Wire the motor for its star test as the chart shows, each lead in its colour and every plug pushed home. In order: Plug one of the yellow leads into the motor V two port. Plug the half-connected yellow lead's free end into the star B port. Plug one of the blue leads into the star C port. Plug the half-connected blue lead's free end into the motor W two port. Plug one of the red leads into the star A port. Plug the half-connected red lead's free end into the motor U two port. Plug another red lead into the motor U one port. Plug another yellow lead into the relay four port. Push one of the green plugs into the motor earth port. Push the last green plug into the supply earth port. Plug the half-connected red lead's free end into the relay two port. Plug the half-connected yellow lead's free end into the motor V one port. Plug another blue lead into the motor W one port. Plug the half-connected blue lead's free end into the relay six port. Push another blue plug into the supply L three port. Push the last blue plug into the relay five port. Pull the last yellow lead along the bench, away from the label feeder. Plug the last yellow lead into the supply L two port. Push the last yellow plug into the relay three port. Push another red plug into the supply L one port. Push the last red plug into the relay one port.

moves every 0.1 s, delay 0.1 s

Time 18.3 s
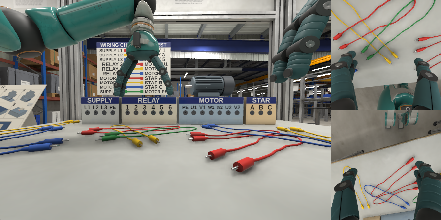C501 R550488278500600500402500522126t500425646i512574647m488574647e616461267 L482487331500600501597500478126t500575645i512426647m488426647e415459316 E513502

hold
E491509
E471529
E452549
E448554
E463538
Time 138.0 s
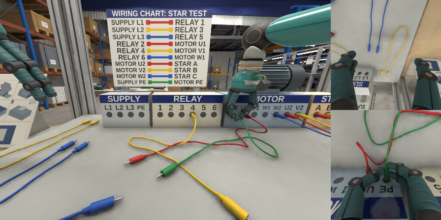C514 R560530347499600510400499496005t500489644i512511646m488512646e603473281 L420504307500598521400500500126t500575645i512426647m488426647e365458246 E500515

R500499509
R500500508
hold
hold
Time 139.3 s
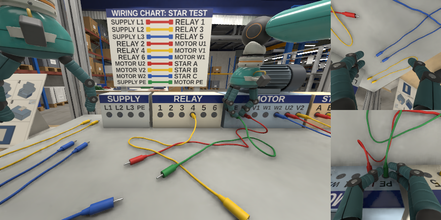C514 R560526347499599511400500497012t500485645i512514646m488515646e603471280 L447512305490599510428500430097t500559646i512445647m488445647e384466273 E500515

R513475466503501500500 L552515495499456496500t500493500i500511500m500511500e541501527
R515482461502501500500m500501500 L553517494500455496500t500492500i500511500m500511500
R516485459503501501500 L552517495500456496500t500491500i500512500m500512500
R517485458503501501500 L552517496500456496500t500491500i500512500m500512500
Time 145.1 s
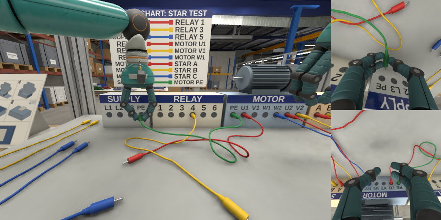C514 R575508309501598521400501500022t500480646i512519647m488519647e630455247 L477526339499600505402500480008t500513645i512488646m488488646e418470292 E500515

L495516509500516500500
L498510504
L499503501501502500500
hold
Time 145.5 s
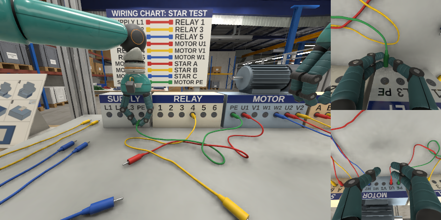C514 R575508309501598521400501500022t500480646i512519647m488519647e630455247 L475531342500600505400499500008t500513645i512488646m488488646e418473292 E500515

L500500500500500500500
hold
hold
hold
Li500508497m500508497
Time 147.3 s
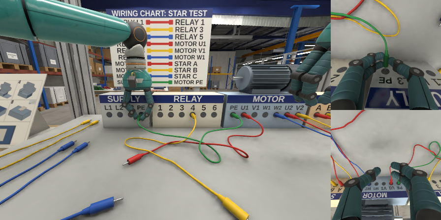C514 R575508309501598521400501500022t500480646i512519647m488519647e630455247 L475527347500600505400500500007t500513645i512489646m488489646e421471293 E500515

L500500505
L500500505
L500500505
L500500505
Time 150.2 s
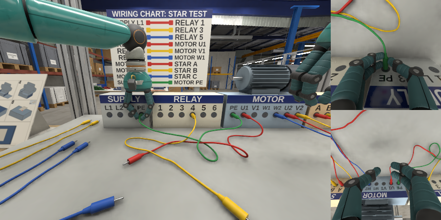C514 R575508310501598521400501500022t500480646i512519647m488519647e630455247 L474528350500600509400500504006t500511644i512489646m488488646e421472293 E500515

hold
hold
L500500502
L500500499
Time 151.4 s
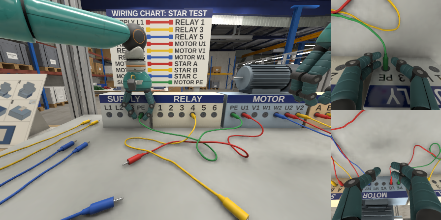C514 R575508309501598521400501500022t500480646i512519647m488519647e630455247 L474528350500599510400500503022t500520645i512482647m488482647e421472293 E500515

L500489499
L500480496500497500500t500501500i500499500m500499500e497486500
L501480488500483500500t500501500
L502485481499467500500
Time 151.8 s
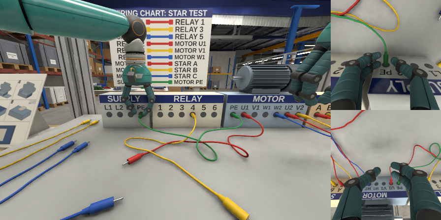C514 R575508310501598521400501500022t500480646i512519647m488519647e630455247 L474522348500599510400500499021t500520645i512481647m488482646e420469293 E500515

L504492478498459499500
L503497477498456499500
L502502476498455499500e494500498
L503503477499456498500e494500498
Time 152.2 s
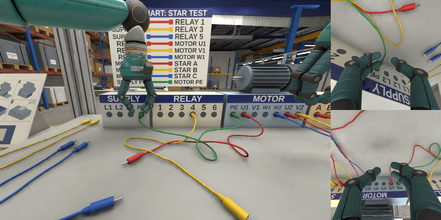C514 R575508310501598521400501500022t500480646i512519647m488519647e630455247 L476520339496600507418501442022t500520645i512481647m488481646e418468292 E500515

L503503476499456498500e494502498
L503504476498456498500e493504498
L503505476499455498500
L503505477499455498500
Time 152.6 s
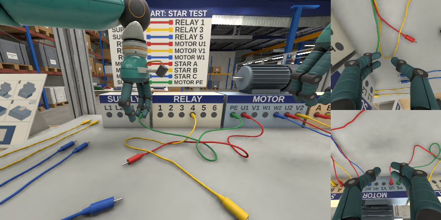C514 R575508310501598521400501500022t500480646i512519647m488519647e630455247 L477522328496600503470501404022t500520645i512481647m488481646e415468291 E500515

L503505476500456498500
L503507476500456498500
L503508476500455498500e491505497
L503510477500457498500e492505497
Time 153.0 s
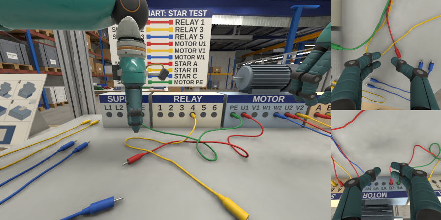C514 R575508310501598521400501500022t500480646i512519647m488519647e630455247 L479524318499600501535502406022t500520645i512481647m488481646e411471290 E500515

L502510482500466498500
L501510488500476499500
L500506494500488500500
L501502498
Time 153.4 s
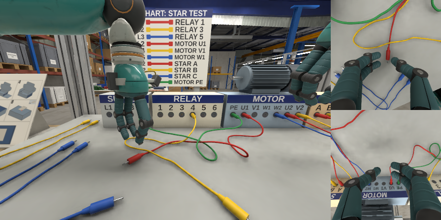C514 R575508310501598521400501500022t500480646i512519647m488519647e630455247 L479528311500600501572501431022t500520645i512481647m488481646e408474289 E500515

hold
hold
L500506499
L500511498499502500500
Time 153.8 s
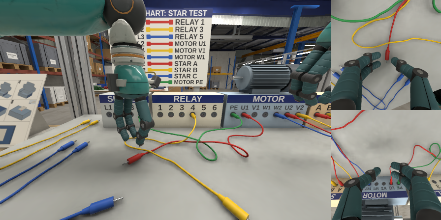C514 R575508310501598521400501500022t500480646i512519647m488519647e630455247 L480529311500600501573501431022t500520645i512481647m488481646e408474289 E500515

L500515496
L500516497499502500500
L500517498
L500516498500501500500
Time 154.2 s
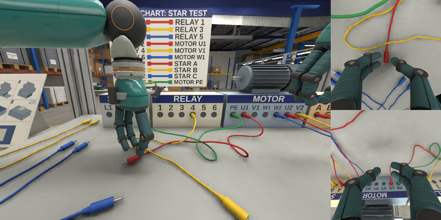C514 R575508310501598521400501500022t500480646i512519647m488519647e630455247 L480535310500600500571500429022t500520645i512481647m488481646e408477289 E500515

L500513498
L501508499
hold
hold
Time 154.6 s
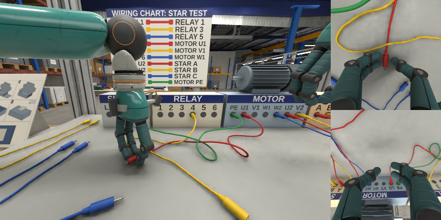C514 R575508310501598521400501500022t500480646i512519647m488519647e630455247 L480540309500600500570500429022t500520645i512481646m488481646e409480288 E500515

hold
Lt500495500i500505500m500505500
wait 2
Lt500495500i500505500m500505500
Lt500495500i500505500m500505500
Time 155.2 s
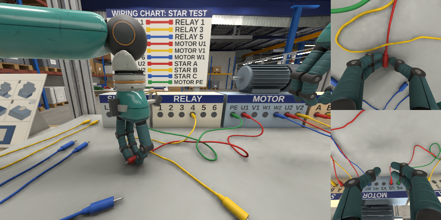C514 R575508310501598521400501500022t500480646i512519647m488519647e630455247 L480540309500600500570500429014t500516645i512485646m488485646e409480288 E500515

Lt500495500
Lt500499500i500501500m500501500
Lt500495497i500503498m500503498
Lt500491496i500506497m500506497
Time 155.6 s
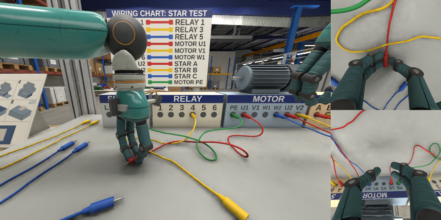C514 R575508310501598521400501500022t500480646i512519647m488519647e630455247 L480539309500600500570500429010t500514646i512487647m488487647e409480288 E500515

Lt500489495i500508497m500508497
hold
L499498500
L499492501
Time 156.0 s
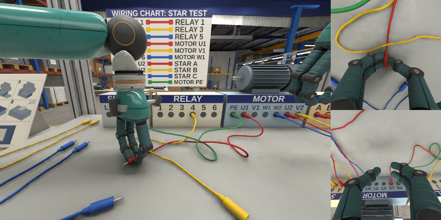C514 R575508310501598521400501500022t500480646i512519647m488519647e630455247 L480540309500600500570500429008t500513645i512488646m488488646e408480288 E500515

L500481501
L501471500
L502469503500505500500
L504473508499513500500
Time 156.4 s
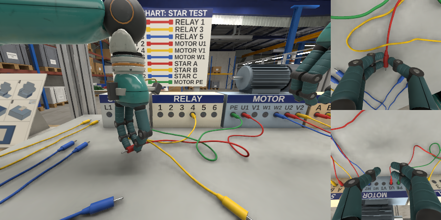C514 R575508310501598521400501500022t500480646i512519647m488519647e630455247 L480531309500600500570500428008t500513645i512488646m488488646e408477289 E500515

L507478512499522500500e512484505
L511483516500530500500
L512489519500535501500
L512493519500536501500
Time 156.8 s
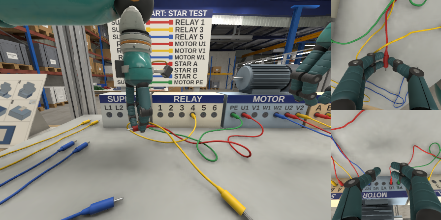C514 R575508309501598521400501500022t500480646i512519647m488519647e630455247 L483522315500600500540500408008t500513645i512488646m488488646e413471290 E500515

L512494519500536500500
L512496518500536500500
L512497519500536501500
L512498519501536501500
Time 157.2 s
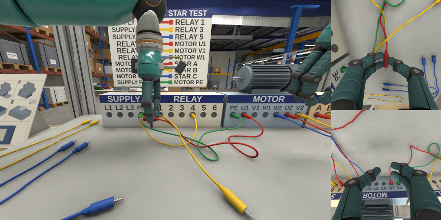C514 R575508309501598521400501500022t500480646i512519647m488519647e630455247 L488520323498600499488499401008t500513645i512488646m488488646e421469293 E500515

L511499518501535500500
L511500518501535500500
L512501519501536500500e518496502
L512503518501536500500e518496502
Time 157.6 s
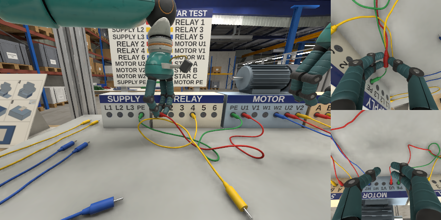C514 R575508309501598521400501500022t500480646i512519647m488519647e630455247 L493519331497600501440500420008t500513645i512488646m488488646e429469294 E500515

L512504518501536500500
L511505518501535500500
L511508519501536500500
L511511518501536500500
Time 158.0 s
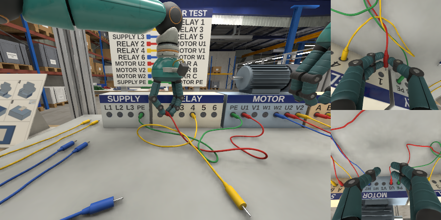C514 R575508310501598521400501500022t500480646i512519647m488519647e630455247 L498521339498600503408500461008t500513645i512488646m488488646e437468295 E500515

L510514515501530500500
L507516511501521500500
L504513506501511500500
L501507502
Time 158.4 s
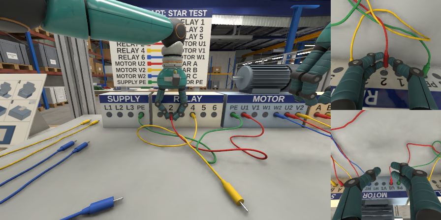C514 R575508310501598521400501500022t500480646i512519647m488519647e629455247 L502527345500600505400500499008t500513645i512488646m488488646e445471295 E500515

hold
hold
hold
L500499501500501500500t500487494i500510496m500510496
L500499503500502500500t500486494i500511496m500511496
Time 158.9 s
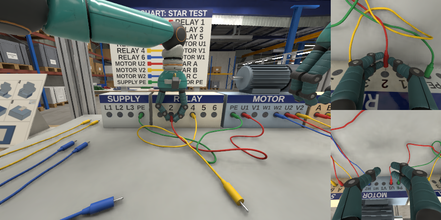C514 R575508310501598521400501500022t500480646i512519647m488519647e630455247 L502528345500600505400500500008t500513645i512488646m488488646e445472295 E500515

L501498505499502500500
L501499505
L500499504
L500500504
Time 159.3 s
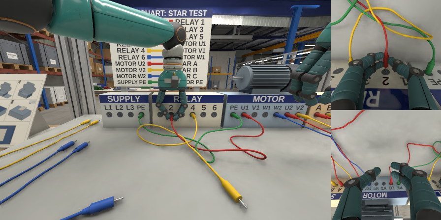C514 R575508309501598521400501500022t500480646i512519647m488519647e630455247 L502528347500600504400500503007t500512645i512488646m488489646e448471294 E500515

L500500505
L500500506
L500500506
L500500505
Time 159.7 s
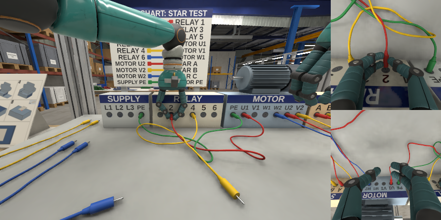C514 R575508310501598521400501500022t500480646i512519647m488519647e630455247 L502528349500600504400500503007t500512645i512488647m488489646e450471294 E500515

hold
hold
Lt500487494
L500500501t500494497i500505498m500505498
L500500499501501500500t500501500i500499500m500499500
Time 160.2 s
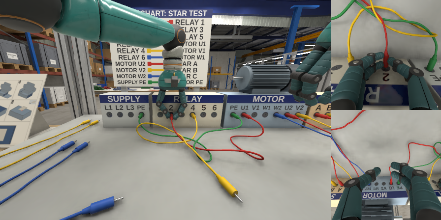C514 R575508310501598521400501500022t500480646i512519647m488519647e630455247 L502528350500600504400500503007t500512645i512488647m488489646e451471294 E500515

L500502497505501499500t500502500i500498500m500498500
L499504495509501499500t500502500i500497500m500497500
L498503495507501499500e480499502
Lt500501500
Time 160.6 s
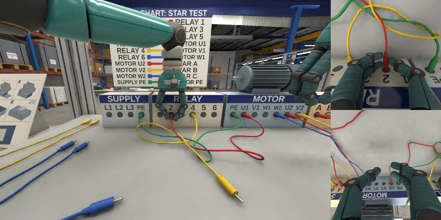C514 R575508310501598521400501500022t500480646i512519647m488519647e630455247 L502528348501599513400500504012t500515645i512486647m488486647e445472295 E500515

hold
hold
Lt500497500i500504500m500504500
L500501499502499500500t500496500i500505500m500505500
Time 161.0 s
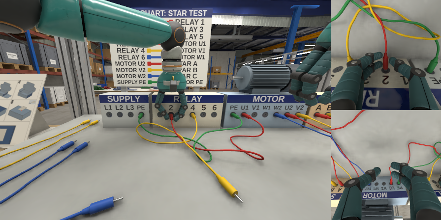C514 R575508310501598521400501500022t500480646i512519647m488519647e630455247 L502528348501599514400500504014t500515645i512485647m488485647e443471295 E500515

L501502499503499501500t500496500i500505500m500505500
Lt500501500i500505500m500500499
L500501500t500496498i500504498m500505498
L499500501497500500500t500485493i500510495m500512495
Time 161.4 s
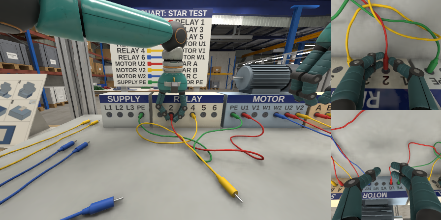C514 R575508310501598521400501500022t500480646i512519647m488519647e630455247 L502529348500599516400499503010t500514646i512489647m488487647e442471295 E500515

L499498501494500500500t500476488i500516492m500518492
L500498503495500500500t500482491i500513494m500515494
L500499504t500483492
L500499506t500482491i500514493m500516493
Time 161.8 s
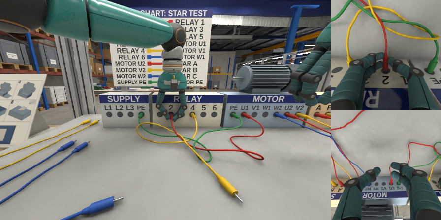C514 R575508310501598521400501500022t500480646i512519647m488519647e630455247 L502528349500600510400500504006t500512645i512490646m488488646e445471295 E500515

L500499508t500480489i500516492m500518492
L500500509t500477488i500518491m500520491
L499500509t500476487i500519491
L499500509m500520491
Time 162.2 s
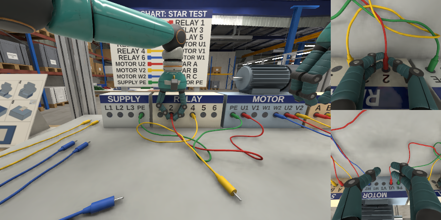C514 R575508310501598522400501500022t500480646i512519647m488519647e630455247 L502528350500600509400500504006t500512645i512490646m488489646e447471295 E500515

hold
hold
L499500502
L499500498t500477487
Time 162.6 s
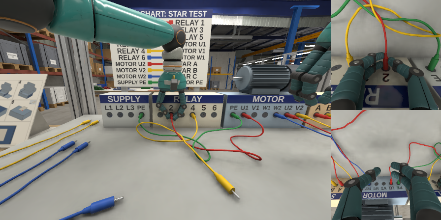C514 R575508310501598522400501500022t500480646i512519647m488519647e630455247 L502528351500600509400500504006t500512645i512490646m488489646e448471295 E500515

Lt500483491i500513494m500514493
L500500498t500497498i500501499m500503498
Lt500506501i500493501m500495500
L500500499t500508501i500492501m500494500
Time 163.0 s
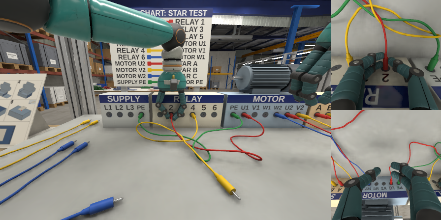C514 R575508310501598521400501500022t500480646i512519647m488519647e630455247 L502528350500599510400500503008t500512645i512489646m488487646e446471294 E500515

Lt500508501i500492500m500494500
Lt500504500i500496500m500497500
Lt500501500i500499500
L500498500t500499500
L500489499i500501500
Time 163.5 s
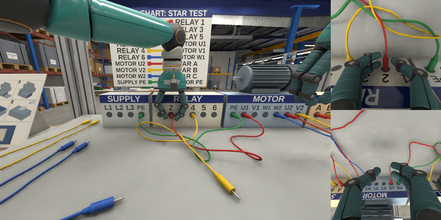C514 R575508310501598521400501500022t500480646i512519647m488519647e630455247 L502528350500599510400500504022t500520645i512481646m488482646e446471295 E500515

R498500500500502500500 L498480497t500501500i500499500m500499500
R492502497499512501500 L484477490501500500500t500501500i500499500
R484506495498524501500 L468479484
R476508493497535501500 L457484481501499500500e444490497
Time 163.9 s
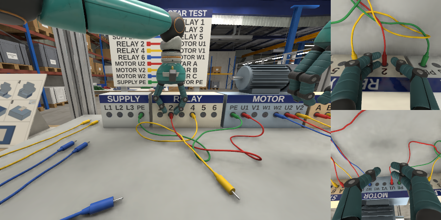C514 R574508309502598521400500507022t500480646i512519647m488519647e629456248 L499521347500599511400500504022t500520645i512481647m488481646e441468295 E500515

R470509491497543501500 L454488479502499499500e443491493
R469511490497547502500 L454491478
R469510490497548503500e477507532 L454491478501500500500
R470511490497548504500 L454494478501499500500
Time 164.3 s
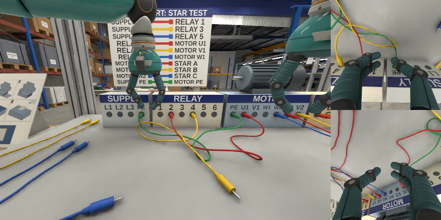C514 R563512305510599513422500562022t500480646i512519647m488519647e622460262 L481515339501599514400500503022t500520645i512481647m488481646e417465292 E500515

R471511490498547503500 L455494478501499500500
R470512490499548504500 L454493478501499500500
R470512490500548504500 L455494478501499500500
R470512490500548504500 L454494478501499500500
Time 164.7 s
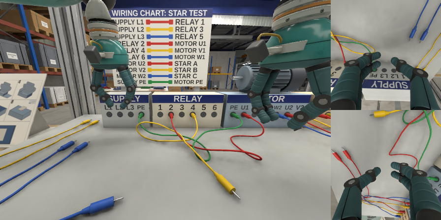C514 R550517301511599502480500598022t500480646i512519647m488519647e613464273 L461513329501599517400500502023t500520645i512481647m488481646e397463283 E500515

R470512490501548505500e485507513 L454494478501500500500e461489465
R471513490501547505500e486506511 L455494479502500500500
R471513489502547504500 L455495478
R470515489502548503500 L454496478501499500500
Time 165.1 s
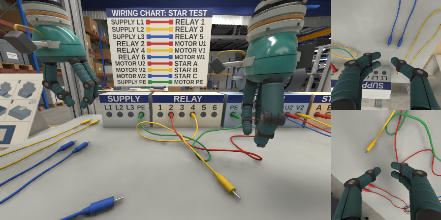C514 R537522296505600497548500588022t500480646i512519647m488519647e606467279 L442510319501598520400501501023t500520645i512481647m488481646e379459268 E500515

R471514490503546503500 L455495479501499500500
R477514492503537502500 L465497483501499500500
R485513494502526502500 L476497488
R493508497501513501500 L488499495
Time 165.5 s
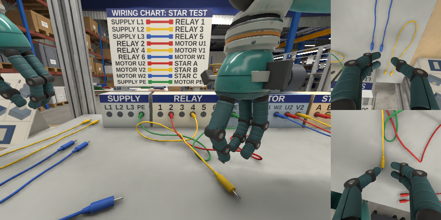C514 R525528292500600499591500541022t500480646i512519647m488519647e599472284 L424508310501598522400501500023t500520645i512481647m488481646e367455249 E500515

hold
hold
hold
R500505500
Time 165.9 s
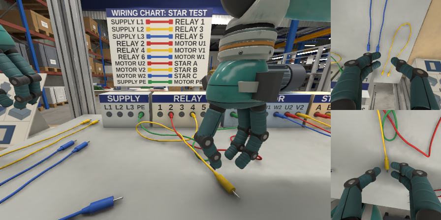C514 R523530291500600500595500530022t500480646i512519647m488519647e597474284 L420508309500598522400500500023t500520645i512481647m488481646e366454246 E500515

R501511500499499500500 L500500500501500500500
R501515500499498500500
R501515500
R501516500500499500500
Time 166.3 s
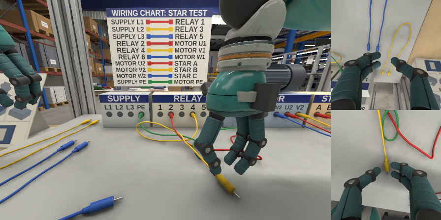C514 R523534292500600499595501531022t500480646i512519647m488519647e597476284 L420508309500597522400500500023t500520645i512481647m488481646e366454246 E500515

R501515500
R500512500
R500507499
R500503500
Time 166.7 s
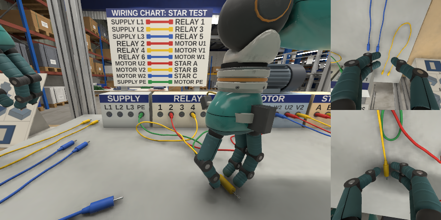C514 R524540291500600499595501532022t500480646i512519647m488519647e598480284 L420508309500597522400500500023t500520645i512481647m488481646e366454246 E500515

hold
L500500500
hold
Rt500505500i500495500m500496500
Rm500495500
Rt500506500i500495500
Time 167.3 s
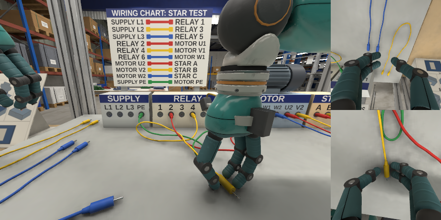C514 R523540291499600499595501532021t500480646i512519647m488518647e598480284 L420508309500597522400500500023t500520645i512481647m488481646e366454246 E500515

Rt500506500i500494500m500495500
Rt500505500i500495500m500495500
Rt500506500i500495500m500495500
Rt500503499i500498499m500499499
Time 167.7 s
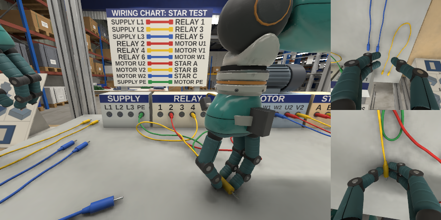C514 R523540291499600499595501532010t500486646i512513647m488513647e598480284 L420508309500597522400500500023t500520645i512481647m488481646e366453246 E500515

Rt500507497i500495498m500496498
Rt500510495i500492497m500493497
Rt500512495i500491497m500492497
Ri500491496m500491497
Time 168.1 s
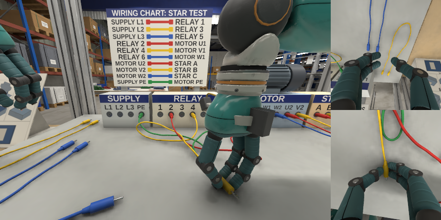C514 R523540291499600499595501532008t500487646i512512647m488512647e598480284 L420508309500597522400500500023t500520645i512481647m488481646e366453246 E500515

R501501500
R501495500
R502488500500499499500
R505478505500492500500
